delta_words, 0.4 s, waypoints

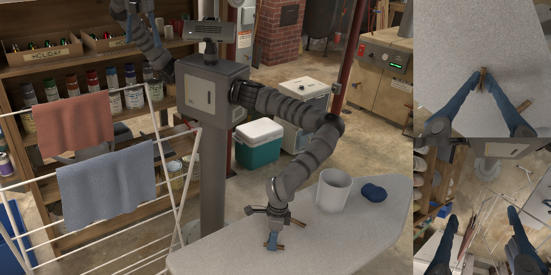R -244 381 1299, 0 100 0, 90 0 -44, 124. L 225 939 800, 0 100 0, 22 0 98, 12. Camera 1832, 0 53 85, 100 0 0

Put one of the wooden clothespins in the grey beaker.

R right 0 L right 2 up 46 away 3 tipaway 0 close 12
